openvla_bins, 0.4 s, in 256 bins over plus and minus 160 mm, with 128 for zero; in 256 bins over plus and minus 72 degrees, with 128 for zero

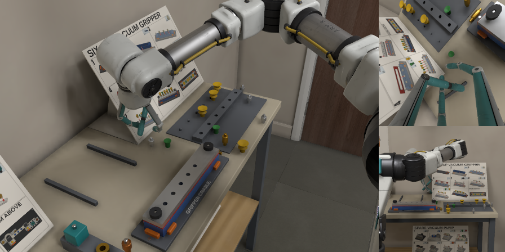R -110 -9 987, 9 44 89, -26 88 -40, 51, tips 0 52 156, 19 11 199, -19 11 199. Base. Camera 659, -2 -81 -59

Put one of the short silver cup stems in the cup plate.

129 133 137 115 171 170 41 128 93 147 128 128 128 128 128 128 128 128 128
